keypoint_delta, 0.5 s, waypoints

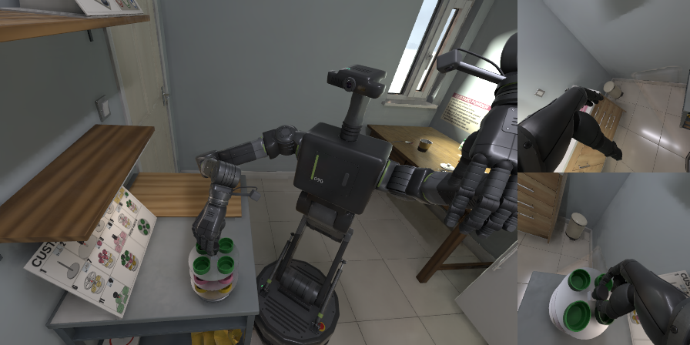R -83 589 458, 0 100 1, -35 0 -94, 14, tips 10 26 125, 20 66 125, 7 45 69, -10 41 63, -21 40 56. L 317 204 272, 0 100 0, 56 0 83, 96, tips 15 12 123, 21 -106 124, 4 -106 125, -13 -107 122, -28 -104 102. Base. Camera 783, 5 56 83, 100 -9 0

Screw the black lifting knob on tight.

R500500500503499507498499494t508495499i495505499m500500499r500500499l500500500 L500500501500500499500500499 B500500500
